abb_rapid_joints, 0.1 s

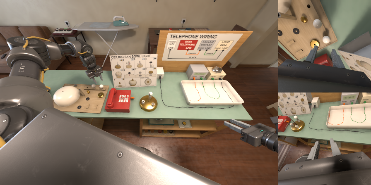R joints 93 87 -119 130 -18 -10 -102, 450 -351 230, 59 50 -64, 64 -77 0, 35. L joints 93 59 -115 75 -69 7 -6, 510 556 140, 0 0 -100, 92 -39 0, 45. Torso joints 821. Base. Head 22 53. Camera 119 28 709, 56 23 -80, 37 -93 0
T_ROB_R: MoveAbsJ [93.2,87.1,-118.6,129.9,-18.4,-9.8,-102.1], vmax, fine, tool0;
T_ROB_R: g_MoveTo 34.5;
T_ROB_L: MoveAbsJ [93.0,59.1,-114.9,75.0,-68.9,7.1,-6.3], vmax, fine, tool0;
T_ROB_L: g_MoveTo 45.4;
Set_torso [821.0];
Set_base [0.0,0.0,0.0];
Set_head [21.8,52.8];

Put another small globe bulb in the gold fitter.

T_ROB_L: MoveAbsJ [89.5,60.8,-113.2,64.8,-68.3,9.4,2.6], vmax, fine, tool0;
